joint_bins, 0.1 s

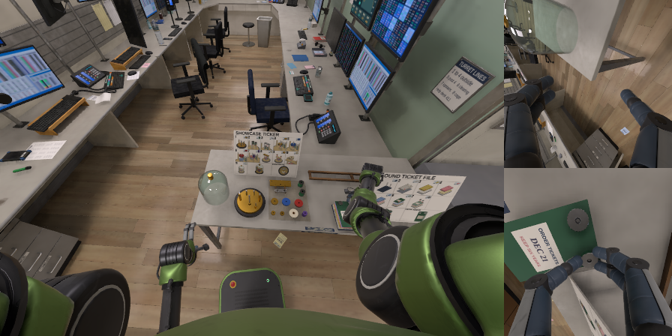R joints 43 36 40 -17 -109 -28, 446 -598 79, 5 -2 -100, 96 -27 5, 14, tips 0 -16 144, 12 15 146, -12 15 146. L joints 4 -38 129 0 -86 1, 326 241 146, 70 7 -71, -71 -6 -70, 98, tips 0 58 145, 12 -57 146, -12 -57 147. Torso joints 813. Base. Camera 104 -8 959, 58 -5 -81, -9 -100 0

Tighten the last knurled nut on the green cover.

132 129 126 151 129 166 0 128 128 128 128 128 128 128 128 128 128 128 128 128 128 128 199 128 128 128 128 128 128 128 128 128 128 128 128 128
